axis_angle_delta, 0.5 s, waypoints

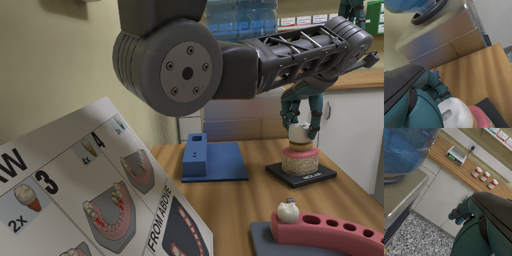R 590 -160 344, 0 0 -100, 100 0 0, 96, tips 15 -12 123, 21 106 124, 4 106 125, -13 107 122. L 393 28 119, 0 0 -100, -92 -38 0, 47, tips 16 -15 124, 24 -76 125, 6 -76 125, -10 -43 56. Base. Camera -210 235 323, 95 9 -29, 7 -99 -8

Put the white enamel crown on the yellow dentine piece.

right position: 0.0 0.0 0.0
left position: 0.0 0.0 -0.6; gripper: 3.2; thumb: 0.0 -1.1 -0.2; index: -0.1 0.4 0.0; middle: 0.0 0.5 -0.1; ring: 0.0 0.1 0.0
base: -0.1 0.0 0.0
